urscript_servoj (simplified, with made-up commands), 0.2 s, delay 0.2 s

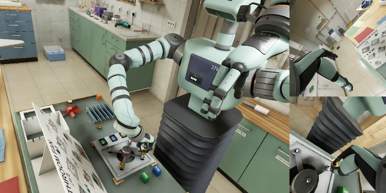R joints 80 25 -91 77 148 -87 -79, 370 -4 921, 0 0 -100, -94 34 0, 8, tips 13 24 104, 13 52 106, 6 37 54. L joints 106 74 -62 90 124 -110 76, 511 268 1368, 0 0 -100, -100 0 0, 81, tips 13 10 103, 18 -89 104, 3 -90 105. Torso joints 334. Base. Camera 797 367 1512, -62 -60 -51, -75 65 14
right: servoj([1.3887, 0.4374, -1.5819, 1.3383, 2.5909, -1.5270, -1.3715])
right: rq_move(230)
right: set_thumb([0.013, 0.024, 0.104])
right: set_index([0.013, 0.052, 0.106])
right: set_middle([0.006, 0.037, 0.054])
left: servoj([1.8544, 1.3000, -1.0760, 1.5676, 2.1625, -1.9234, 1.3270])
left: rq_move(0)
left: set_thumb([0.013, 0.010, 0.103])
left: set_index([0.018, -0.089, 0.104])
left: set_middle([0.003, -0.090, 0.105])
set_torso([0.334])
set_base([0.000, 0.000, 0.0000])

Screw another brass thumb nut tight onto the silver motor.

right: servoj([1.3794, 0.4326, -1.5828, 1.3304, 2.5829, -1.5245, -1.3773])
right: rq_move(255)
right: set_thumb([0.014, 0.037, 0.101])
right: set_index([0.015, 0.039, 0.102])
set_base([0.000, 0.000, 0.0001])
